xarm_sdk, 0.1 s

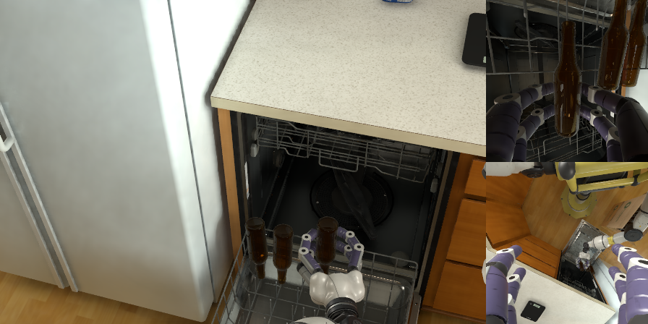R 398 -244 1322, 0 0 -100, 11 99 0, 202, tips 29 -117 235, 29 116 235, -29 116 235, -29 -116 235. L 950 -103 455, 95 -27 -13, 28 96 4, 51, tips 30 39 234, 29 -38 234, -29 -38 234, -29 39 234. Camera -175 481 2261, 63 -19 -75, -35 -94 -5
right.set_servo_cartesian([398.1, -244.2, 1322.2, 180.0, 0.0, 173.8])
right.set_gripper_position(850)
right.move_thumb(29.5, -116.6, 234.7)
right.move_index(29.5, 116.4, 234.7)
right.move_middle(-29.5, 116.4, 234.7)
right.move_ring(-29.5, -116.4, 234.7)
left.set_servo_cartesian([950.3, -102.6, 455.5, 162.1, 82.0, 146.0])
left.set_gripper_position(216)
left.move_thumb(29.5, 38.9, 234.3)
left.move_index(29.5, -38.0, 234.0)
left.move_middle(-29.5, -37.7, 234.0)
left.move_ring(-29.5, 39.0, 234.1)

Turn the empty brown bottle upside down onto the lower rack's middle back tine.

right.set_servo_cartesian([398.0, -244.2, 1322.2, 180.0, 0.0, 173.8])
left.set_servo_cartesian([950.1, -101.6, 449.4, 162.1, 81.9, 146.1])
left.set_gripper_position(155)
left.move_thumb(29.5, 22.0, 229.4)
left.move_index(29.5, -14.3, 226.3)
left.move_middle(-29.5, -14.1, 226.3)
left.move_ring(-29.5, 15.7, 227.4)
